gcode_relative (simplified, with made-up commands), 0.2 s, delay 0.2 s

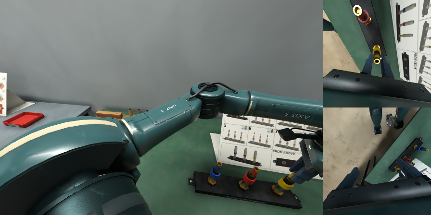R 300 -185 341, 0 0 -100, 0 100 0, 110. L 512 -58 140, 2 1 -100, 98 18 2, 23. Base. Head 50 32. Camera 87 69 489, 55 65 -53, 77 -64 0

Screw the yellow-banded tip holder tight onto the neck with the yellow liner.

T2 G91 G1 X0.0 Y0.0 Z0.0 A0.0 B0.0 C0.2 S7.0
